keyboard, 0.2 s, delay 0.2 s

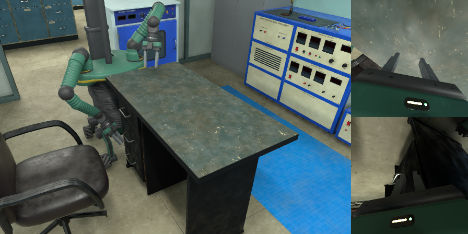R -396 1230 1556, 60 75 -28, 42 1 91, 23. L -158 662 1617, -9 94 -33, 97 0 -25, 60. Base. Camera 1370, 0 55 84, 100 0 0

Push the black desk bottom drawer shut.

R> d3 w1
